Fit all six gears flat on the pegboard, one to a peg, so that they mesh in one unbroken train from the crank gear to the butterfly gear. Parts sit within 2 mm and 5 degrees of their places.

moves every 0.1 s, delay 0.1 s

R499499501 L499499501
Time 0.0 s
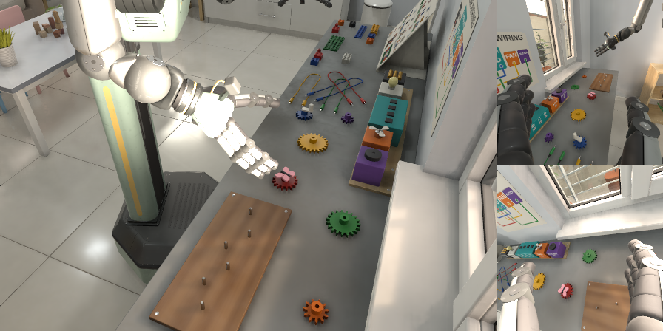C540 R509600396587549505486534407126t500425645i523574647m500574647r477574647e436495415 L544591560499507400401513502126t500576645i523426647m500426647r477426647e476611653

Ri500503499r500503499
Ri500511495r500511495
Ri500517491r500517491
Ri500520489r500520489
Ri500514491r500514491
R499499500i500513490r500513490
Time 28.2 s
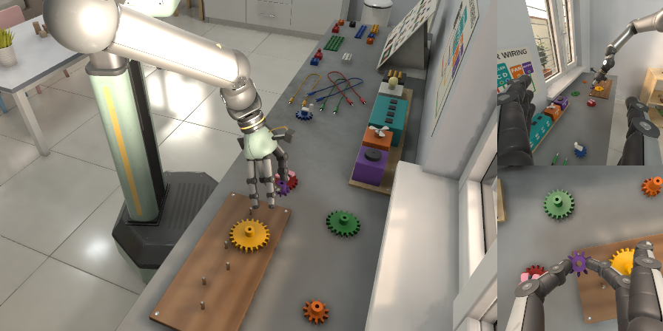C540 R514649410541587473448498415016t500481645i523584643m500514646r477582644e435542388 L544573560499507400401513502126t500576645i523426647m500426647r477426647e476593654

R460499462500505500500e456479504
R458500464500506499500e459481506
R460502467500506499500e465482508
R460506468500505500500e472485508
R468511475500504500500
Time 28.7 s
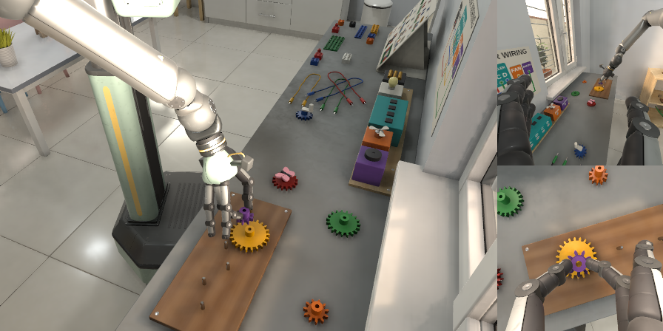C540 R495650392538587469440498420016t500481645i523584643m500514646r477582644e418534391 L544573560499507400401513502126t500576645i523426647m500426647r477426647e476594653

R476516481500504500500
R487516490
R495514497
hold
R499501501
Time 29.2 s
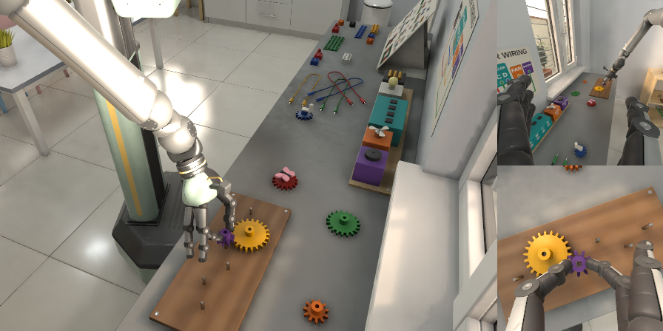C540 R486658385537587468437498422016t500481645i523584643m500514646r477582644e416532391 L544573560499507400401513502126t500576645i523426647m500426647r477426647e477594653

R499499501
hold
hold
hold
R500499502
hold
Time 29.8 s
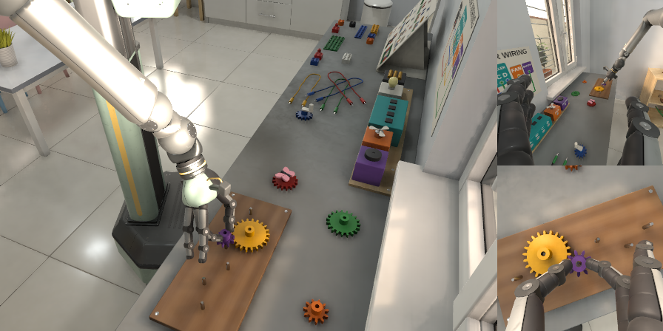C540 R486658385537587468437498422016t500481645i523584643m500514646r477582644e416533391 L544573560499507400401513502126t500576645i523426647m500426647r477426647e477594653

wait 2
R499500501
R500502502499500500500
R500503501
R499504501
R498504500
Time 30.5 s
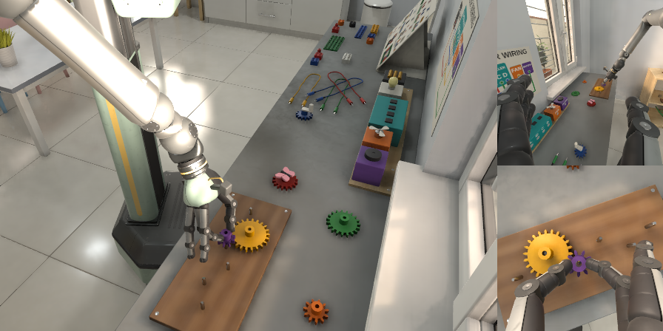C540 R487659385537587467437498422016t500481645i523584643m500514646r477582644e417533391 L544573560499507400401513502126t500576645i523426647m500426647r477426647e476594653

R498504500
R499504501
R500505501
R500505501
R499504501
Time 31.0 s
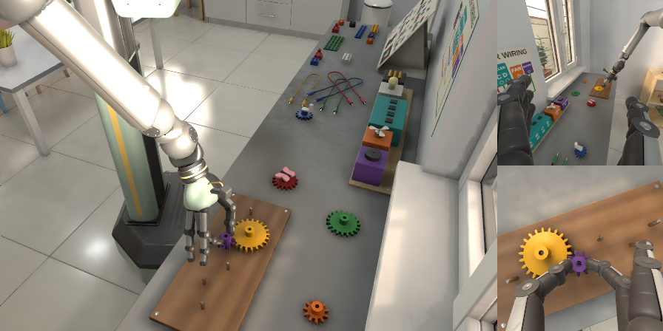C540 R486663385537587467437498422016t500481645i523584643m500514646r477582644e420535390 L544573560499507400401513502126t500576645i523426647m500426647r477426647e476594653

R499504501
R499504501
R499504500
R499504500
R499503501
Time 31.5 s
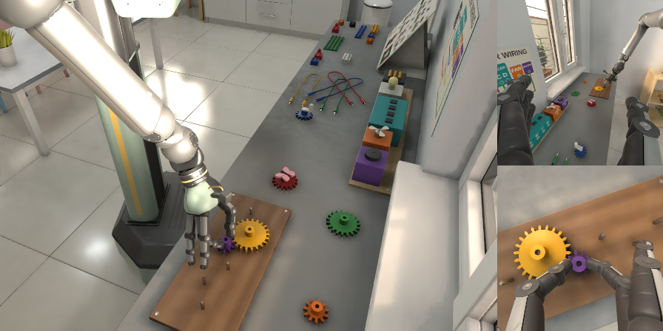C540 R486665385537587467437498422016t500481645i523584643m500514646r477582644e422537390 L544573560499507400401513502126t500576645i523426647m500426647r477426647e476594653

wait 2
Rt500507498i500503498m500490497
Rt500501500i500501500m500499500
R499499500t500499500m500501500
hold
Rt500499500m500500499
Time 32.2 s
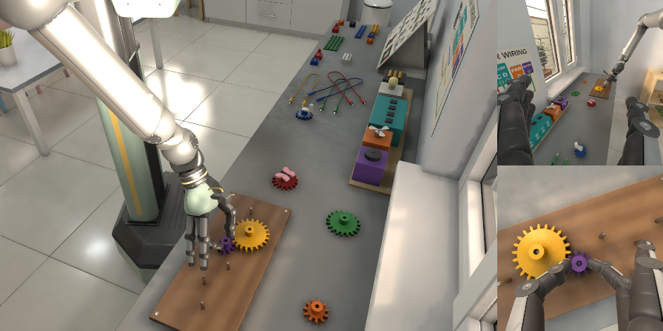C540 R486666385537587467437498422018t500480645i523584643m500516647r477582644e423537390 L544573560499507400401513502126t500576645i523426647m500426647r477426647e476594653

R500498501t500499500m500501500r500501499
R500490501t500495500i500504497m500506500r500505497
R503482501t500490500i500511493m500511500r500512492
R515476505t500488500m500513500r500513491
R530476510t500492500i500511492m500509500r500513491
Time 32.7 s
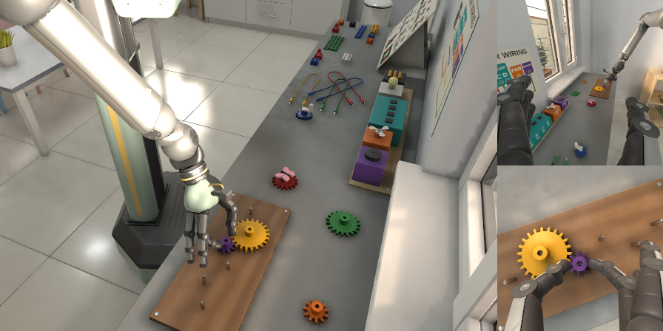C540 R488661386537587467437498423032t500474645i523590639m500523647r477588640e419534390 L544573560499507400401513502126t500576645i523426647m500426647r477426647e477594653

R541483512t500496500i500509493r500510493
R547492513i500508494r500508494
R551497514500499501500
R550498515
R549498515500499500500i500502498
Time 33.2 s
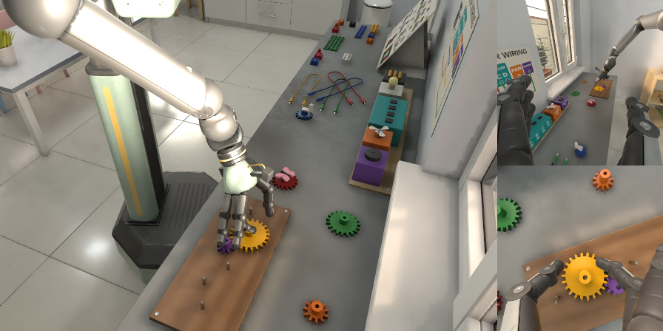C540 R512655392537587468438497422044t500468645i523601631m500530647r477602630e435543388 L544573560499507400401513502126t500576645i523426647m500426647r477426647e477594653

R549498515r500501499e545517502
R548499515500499500500e547514506
R550499515i500503497
R548500515
R544500514500499500500
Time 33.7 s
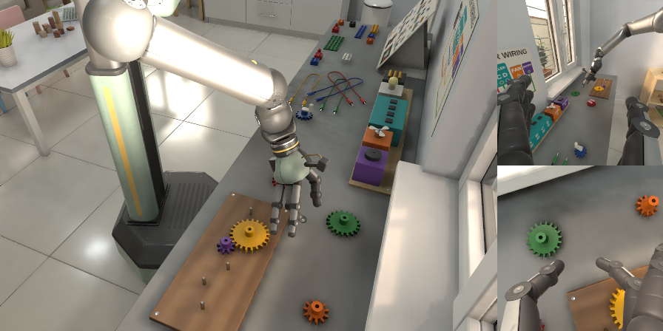C540 R540655400537587469439498421044t500468645i523601631m500530647r477603629e459551391 L544573560499507400401513502126t500576645i523426647m500426647r477426647e476593654

R539501512
R530503509
R518506506
R509508504
R502505502
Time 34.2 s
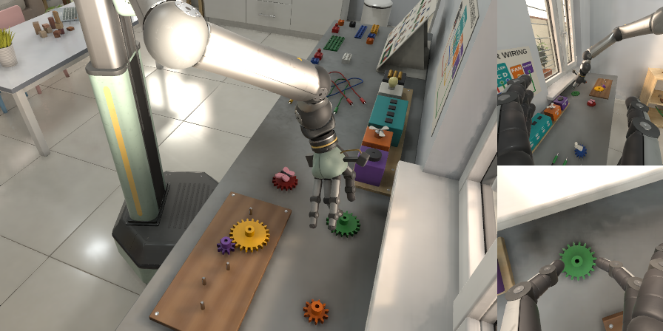C540 R556657405537588469439498420044t500468645i523601631m500530647r477603629e472555396 L544573560499507400401513502126t500576645i523426647m500426647r477426647e476593654

hold
R499499500
hold
R499500500t500502500i500502498m500498500
R499505500t500505500m500495500
R499512500
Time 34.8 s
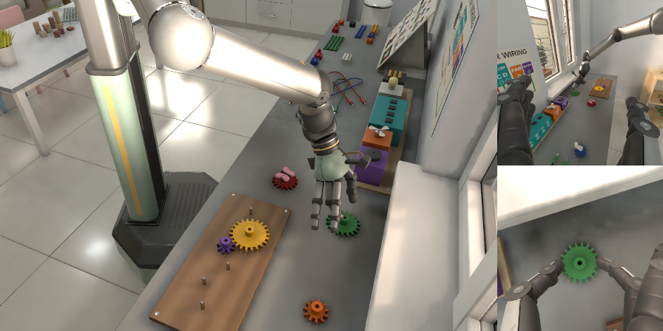C540 R557659405537587469439498420043t500469645i523600631m500529647r477603629e473556397 L544573560499507400401513502126t500576645i523426647m500426647r477426647e476593654

R499517501t500505500m500495500
R499519501t500505500m500495500
R498515501t500505500m500495500
R498510500t500505500m500495500
R500504500t500505500m500495500
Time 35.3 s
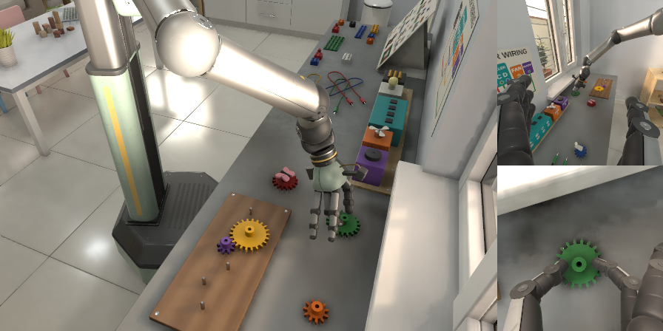C540 R557668405537588469439498420030t500475645i523600632m500523647r477603629e475560399 L544573560499507400401513502126t500576645i523426647m500426647r477426647e476593654

Rt500505500m500495500
R499499501t500505500m500495500
Rt500505500m500495500
Rt500503500m500499500
Rt500505498i500502498m500492497r500499501
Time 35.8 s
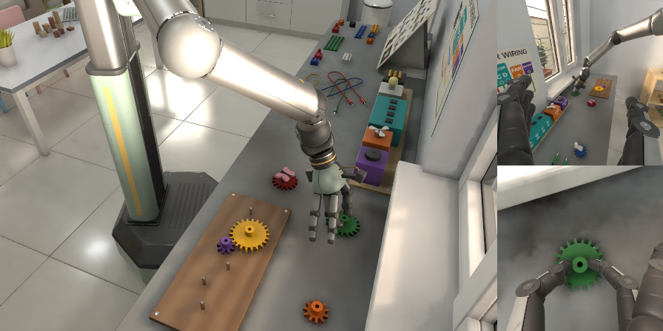C540 R557669405537587469440498420018t500481645i523600632m500517647r477603629e475560399 L544573560499507400401513502126t500576645i523426647m500426647r477426647e476593654

Rt500509496i500499501m500485493r500494505
Rt500513495i500495504m500479491
R499497500t500512495i500493505m500481492r500494505
R499489500t500513495i500493505m500481492r500494505
R497480499i500493505r500494505
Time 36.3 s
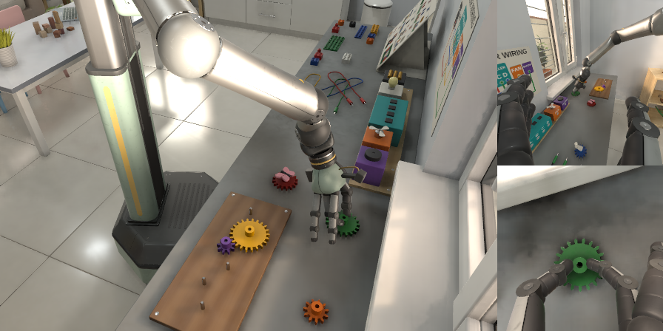C540 R557667405537587469440498420015t500482645i523593637m500515646r477596635e474559398 L544573560499507400401513502126t500576645i523426647m500426647r477426647e476593654

R486471494500503500500i500493504r500493505
R473467487500506500500i500493504r500493505
R462474482500508500500i500495503r500496503
R455483478500509500500i500494503r500496502
R452491477500508500500r500499501
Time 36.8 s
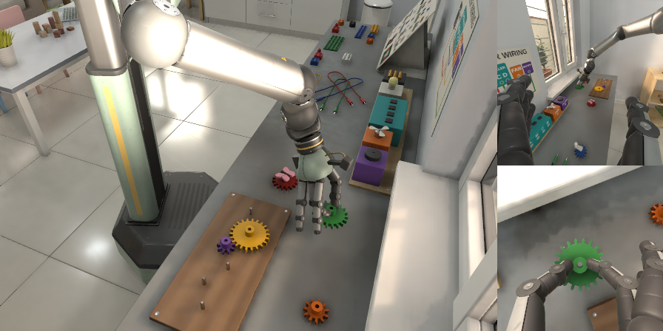C540 R544654399535587466432498426015t500482645i523585642m500515646r477589640e464553393 L544573560499507400401513502126t500576645i523426647m500426647r477426647e476593654

R450495476500508500500
R450498476500508500500i500496502r500498501
R450499476500509501500r500499500
R451499476500509501500
R450500476500508500500r500498501
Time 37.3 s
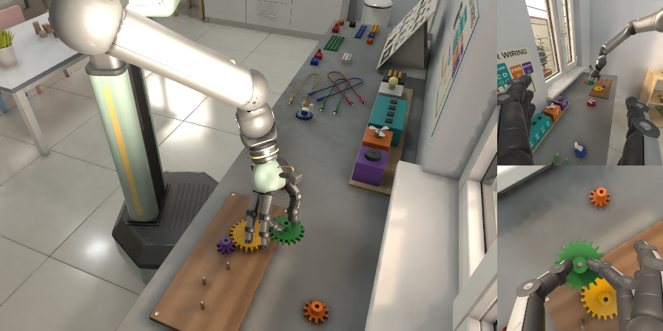C540 R514653384527588460420497440015t500482645i523579645m500515646r477586641e438543388 L544573560499507400401513502126t500576645i523426647m500426647r477426647e476593654

R452502477500508500500i500499500r500496502e464488502
R454503478500508500500e467491504
R461504482501507500500e476490504
R467506486500505500500r500497501e486491501
R480508491499503500500e494497501
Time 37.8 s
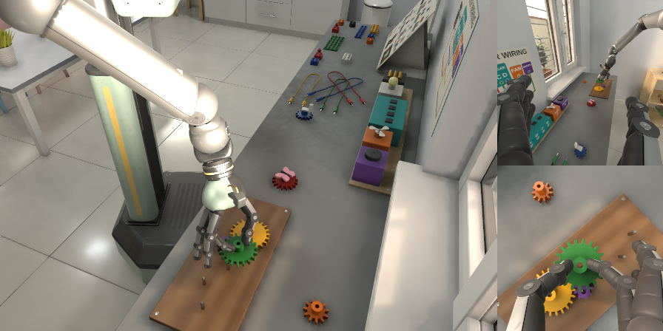C540 R493655374522588458413498450015t500482645i523578645m500515646r477582643e424538389 L544573560499507400401513502126t500576645i523426647m500426647r477426647e476593654

R490510495500502500500r500497501
R496506498r500497501
hold
hold
hold
hold
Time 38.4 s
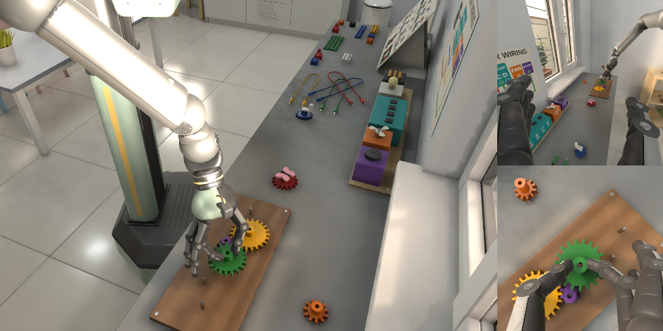C540 R489658372521588457412498452015t500482645i523578645m500515646r477578645e423537389 L544573560499507400401513502126t500576645i523426647m500426647r477426647e476593653

R500499501500499500500
R500501501499497500500
R499502500499495500500
R499503501499496500500
R499504501500498500500
R499505501
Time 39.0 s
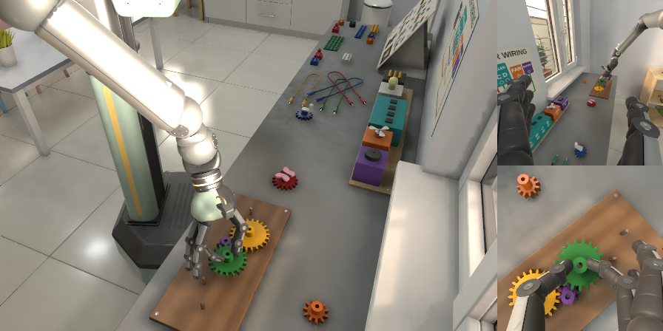C540 R489660372523587457415497447015t500482645i523578645m500515646r477578645e423538389 L544573560499507400401513502126t500576645i523426647m500426647r477426647e476593653

R499504500
R500504501
R499504501
R499504501
R500504501
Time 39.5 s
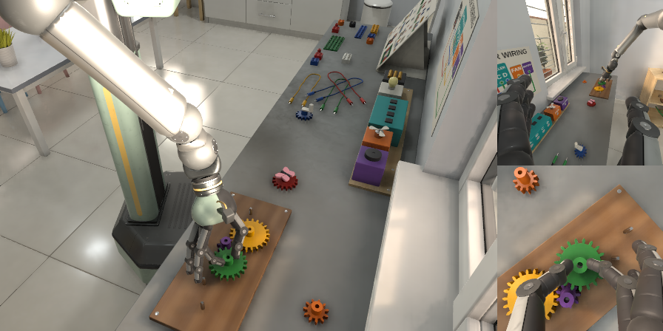C540 R489663372523588458415497447015t500482645i523578645m500515646r477578645e425539389 L544573560499507400401513502126t500576645i523426647m500426647r477426647e476593653

R500504501
R499504501
R499504501
R499504501
hold
